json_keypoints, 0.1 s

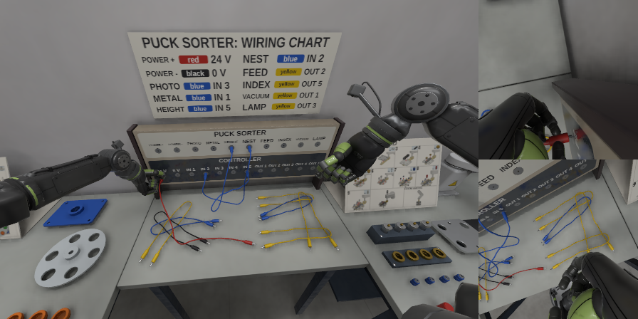R 350 -298 330, -4 87 -49, 37 -44 -82, 14, tips 17 27 106, 17 67 108, 7 43 74, -10 40 66, -21 40 59. L 682 117 132, 37 -78 -51, -6 -57 82, 1, tips 16 -35 106, 19 -56 108, 6 -45 63, -10 -43 56, -22 -42 51. Base. Head -17 36. Camera 105 -27 605, 77 -24 -59, -29 -96 0
{"right": {"points": [354.4, -402.7, 388.5, 343.4, -290.7, 343.7, 355.9, -305.5, 316.2], "thumb": [17.1, 26.5, 106.3], "index": [17.3, 67.1, 107.9], "middle": [6.6, 43.2, 73.7], "ring": [-9.9, 40.0, 65.7], "little": [-21.2, 39.5, 59.0]}, "left": {"points": [637.8, 210.1, 193.9, 681.1, 111.0, 140.9, 682.4, 122.9, 123.8], "thumb": [15.8, -34.7, 105.9], "index": [18.6, -55.8, 107.7], "middle": [6.4, -45.5, 62.7], "ring": [-9.7, -42.9, 55.6], "little": [-22.1, -41.5, 51.1]}, "base": [0.0, 0.0, 0.000], "head": [-0.297, 0.627]}

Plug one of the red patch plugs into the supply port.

{"right": {"points": [355.3, -402.8, 388.3, 344.2, -290.7, 343.5, 356.7, -305.6, 315.9], "thumb": [17.1, 25.8, 105.9], "index": [17.3, 67.2, 107.9], "middle": [6.6, 43.5, 73.1], "ring": [-10.0, 40.4, 65.5], "little": [-20.9, 39.5, 59.1]}, "left": {"points": [646.7, 208.0, 197.0, 691.1, 109.5, 143.7, 692.2, 120.9, 127.3], "thumb": [19.4, -51.4, 96.3], "index": [22.6, -38.7, 95.7], "middle": [6.4, -45.5, 62.9], "ring": [-10.0, -43.2, 56.1], "little": [-21.7, -41.5, 51.3]}, "base": [-0.1, 0.2, 0.000]}
